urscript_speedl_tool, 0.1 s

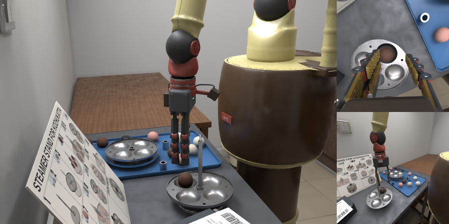R 31 375 800, 0 100 0, 26 0 97, 54. Camera 490, -1 31 95, 100 2 0

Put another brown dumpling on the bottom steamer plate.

speedl(in_tool([0.085, 0.190, -0.048, 0.03, 0.01, 0.29]), a=5)
rq_move(151)
